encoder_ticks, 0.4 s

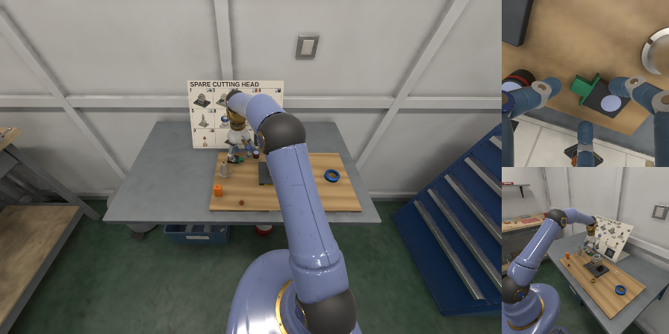R joints -15 46 3 67 -2 67 -64, 617 165 51, 0 0 -100, 15 99 0, 55, tips 0 -36 147, 31 18 147, -31 18 146. Torso joints 505. Base. Camera 18 147 647, 66 -3 -75, -5 -100 0
1879,2571,2082,2807,2021,2814,1323,55,0,-36,147,31,18,147,-31,18,146,505,0,0,2048

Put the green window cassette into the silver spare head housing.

1879,2590,2083,2819,2019,2781,1325,56,0,-35,146,31,17,147,-31,18,147,505,0,0,2048
